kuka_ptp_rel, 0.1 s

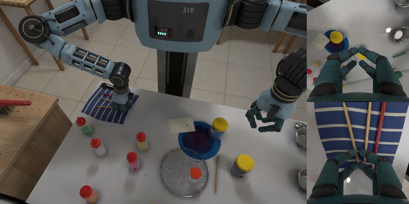R joints 84 58 -124 139 -123 76 97, 262 -212 17, -2 -14 -99, -99 15 -1, 6, tips 19 -11 131, 19 11 131, -19 7 130, -19 -7 130. L joints 91 76 -81 123 -85 98 113, 389 290 224, 0 0 -100, 43 90 0, 0, tips 19 8 131, 19 -7 130, -19 -11 131, -19 11 131. Torso joints 668. Base. Camera 730 46 735, -58 -14 -80, -18 98 -4

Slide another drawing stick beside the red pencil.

R: PTP_REL {A1 -0.21, A2 -0.83, A3 0.33, A4 -0.22, A5 0.23, A6 0.15, A7 0.56}
R: GRIP(5.8)
L: GRIP(0.5)
